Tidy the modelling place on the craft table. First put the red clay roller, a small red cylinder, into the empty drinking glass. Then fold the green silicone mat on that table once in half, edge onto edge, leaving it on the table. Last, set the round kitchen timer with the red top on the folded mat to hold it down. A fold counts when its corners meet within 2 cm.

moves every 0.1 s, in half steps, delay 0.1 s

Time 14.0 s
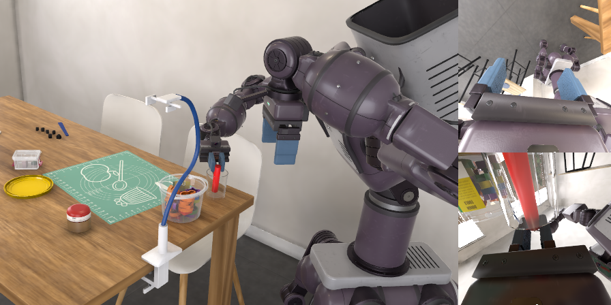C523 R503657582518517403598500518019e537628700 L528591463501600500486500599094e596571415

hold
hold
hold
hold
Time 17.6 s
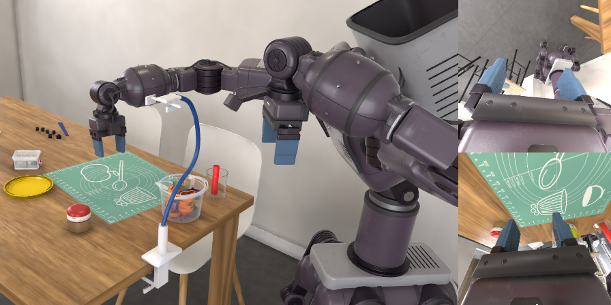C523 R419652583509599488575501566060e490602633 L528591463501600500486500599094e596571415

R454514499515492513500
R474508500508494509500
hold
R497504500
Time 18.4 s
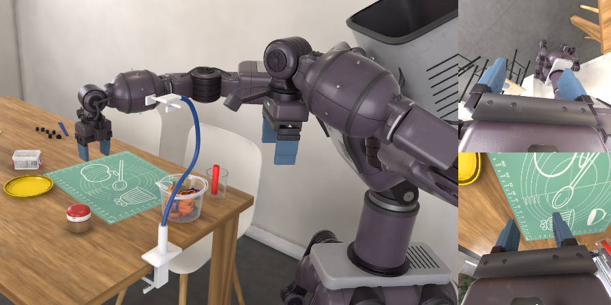C523 R410655583500600500570500571060e489603616 L528591463501600500486500599094e596571415

R500522500501500498500e491514511 L496514499501500498500e493512499
R500548500501500496500e479536529 L493534499501500496500e488530498
R498572499e466556550 L490554500e488542498
R497570500500500497500e465562562 L492560501500500497500e500536503
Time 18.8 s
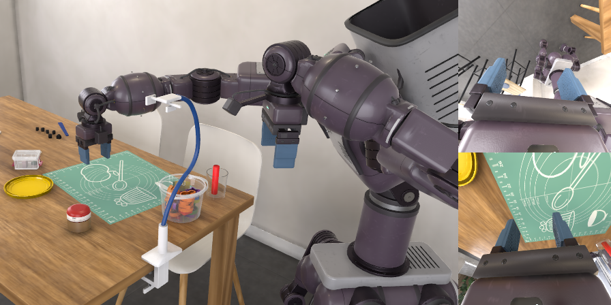C523 R410660583501600501570499571060e488606618 L528594463502600501486499599094e595573415

R500552500e470558555 L502550501e515522507
R503534500e475550546 L507542501e518512512
R501536498e477550541 L504540501e521510515
R497534500499500502500e478552539 L502538501499500502500e520514517
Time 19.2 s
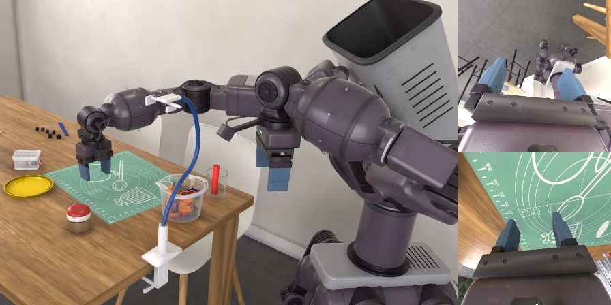C523 R410672583502600501570498571060e481619629 L527606463503600501486499599094e597579416

R497520500e481548536 L506528502e520518517
R500500500499500504500e486536530 L509514502499500504500e518520512
R500490500e492518516 L507502501
R500490500
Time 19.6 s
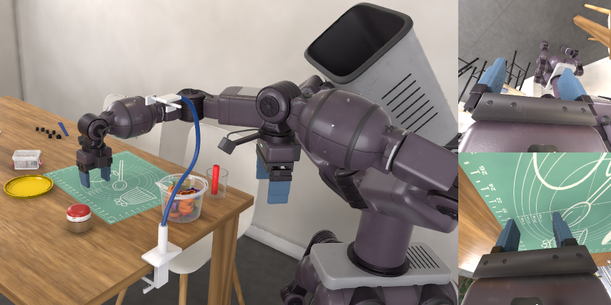C523 R410677583501600500570499571060e477628637 L528612463502600500486500599094e600582419

L503498500500500500500
hold
hold
R489510488
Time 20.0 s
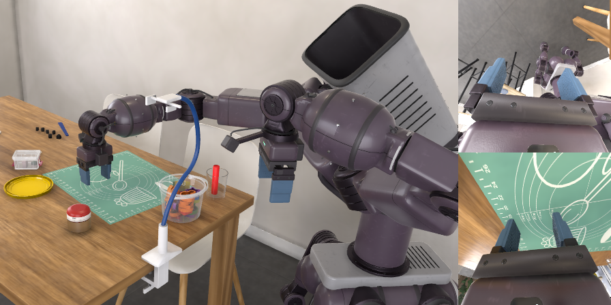C523 R410675583500600500570500571060e477629638 L529611463501600500486500599094e601583419

R478510474501500498500
R469518462 L498502499
R465522461504500498500
R468524466
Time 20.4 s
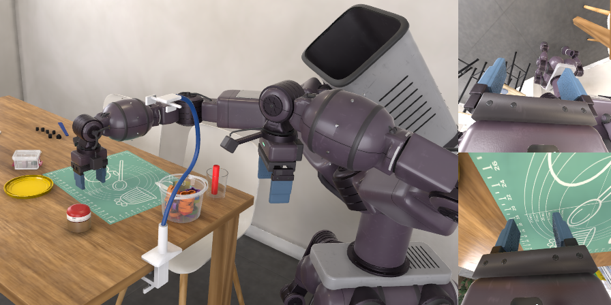C523 R407677580501600500570499571060e476630629 L529611463501600500486500599094e601583419

R477526471
R487530484
R494526495500500500492
R502516504
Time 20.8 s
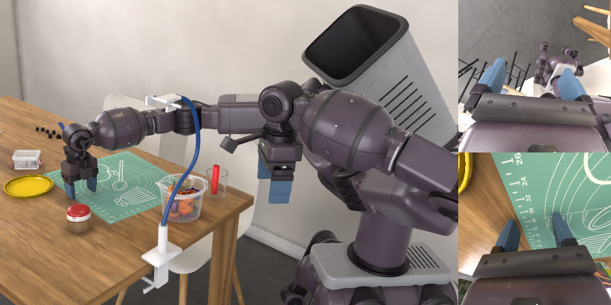C523 R401683573502600502570497571060e476632615 L528612463501600500486500599094e601583419

R505510507500500500484
R508510509
R510508510501500498490
R510508510
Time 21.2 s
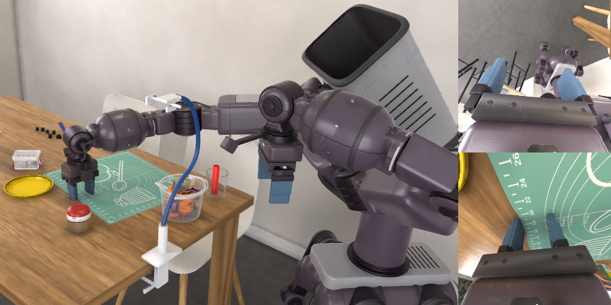C523 R401684573502600501570498571043e476632616 L529612463501600500486500599094e601583419

R506508508502500501490
R508508509
R506508508500500500493
R508510509
